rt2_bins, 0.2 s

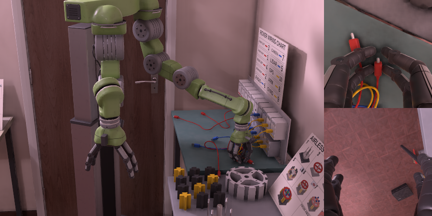R 296 -618 265, 0 0 -100, 100 7 0, 126, tips 18 -74 147, 18 74 147, -18 74 147, -18 -74 147. L 594 54 16, 5 -4 -100, -68 -73 0, 7, tips 19 12 147, 18 -11 147, -18 -14 147, -18 15 147. Base. Camera 848 -1629 918, -33 87 -37, 93 36 1

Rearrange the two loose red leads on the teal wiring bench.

0 128 128 128 128 128 128 0 128 128 128 128 128 128 128 128 128 128 128 128 128 128 128 128 128 128 255 128 123 125 128 137 124 128 135 124 128 121 124 128 128 128
